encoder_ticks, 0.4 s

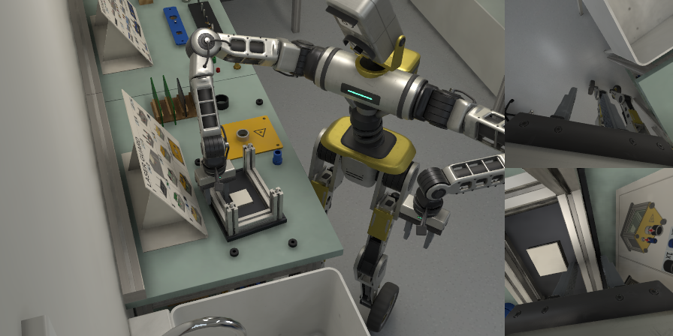R joints -63 132 33 105 -79 51 -11, 419 -288 41, 0 1 -100, 82 -57 0, 44. L joints 125 70 -124 121 -80 84 46, 360 300 172, 0 0 -100, -2 -100 0, 44. Torso joints 473. Base. Camera 1444 483 1475, -59 -37 -72, -53 85 0
1333,3555,2420,3246,1150,2625,1924,44,3475,2849,642,3429,1137,3009,2571,44,473,0,0,2048

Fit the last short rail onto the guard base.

1454,3511,2449,3283,1209,2748,1924,44,3474,2849,642,3429,1136,3007,2571,44,474,0,0,2048
